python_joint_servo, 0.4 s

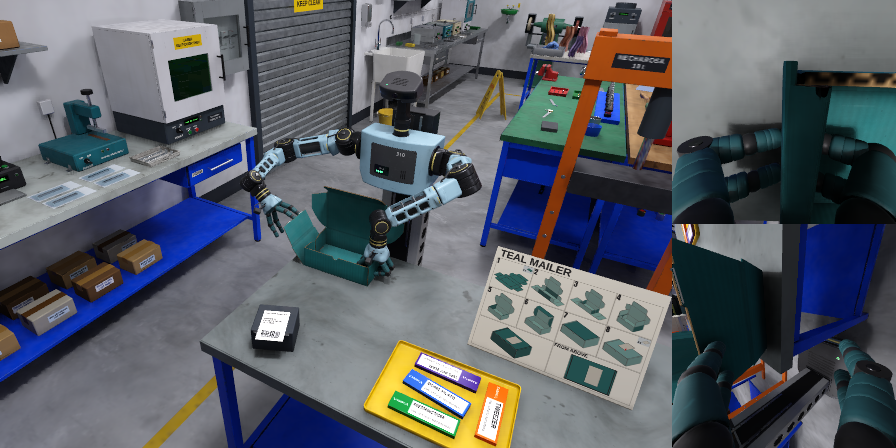R joints 56 68 -59 86 -55 80 -83, 474 -270 73, -3 73 -68, 4 -68 -73, 112, tips 18 -69 130, 19 65 131, -19 66 131, -19 -66 131. L joints 107 26 -126 90 -73 62 -32, 500 127 2, 0 -1 -100, 6 -100 1, 5, tips 19 14 106, 19 -8 103, -19 -8 103, -19 12 105. Torso joints 629. Base. Camera 1651 610 950, -75 -42 -51, -50 86 2
right.servo_j([0.977, 1.195, -1.033, 1.508, -0.961, 1.390, -1.457])
right.gripper.move(0.112)
right.move_thumb(0.018, -0.069, 0.130)
right.move_index(0.019, 0.065, 0.131)
right.move_middle(-0.019, 0.066, 0.131)
right.move_ring(-0.019, -0.066, 0.131)
left.servo_j([1.868, 0.457, -2.206, 1.576, -1.270, 1.080, -0.551])
left.gripper.move(0.005)
left.move_thumb(0.019, 0.014, 0.106)
left.move_index(0.019, -0.008, 0.103)
left.move_middle(-0.019, -0.008, 0.103)
left.move_ring(-0.019, 0.012, 0.105)
torso.move(0.629)
base.move(0.000, 0.000, 0.000)

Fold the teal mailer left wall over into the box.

right.servo_j([1.015, 1.046, -1.011, 1.520, -0.931, 1.324, -1.328])
right.gripper.move(0.085)
right.move_thumb(0.018, -0.049, 0.132)
right.move_index(0.019, 0.049, 0.131)
right.move_middle(-0.019, 0.049, 0.132)
right.move_ring(-0.019, -0.049, 0.132)
left.servo_j([1.860, 0.446, -2.211, 1.569, -1.277, 1.075, -0.546])
left.gripper.move(0.003)
left.move_thumb(0.019, 0.013, 0.106)
left.move_index(0.019, -0.006, 0.103)
left.move_middle(-0.019, -0.006, 0.102)
left.move_ring(-0.019, 0.009, 0.104)
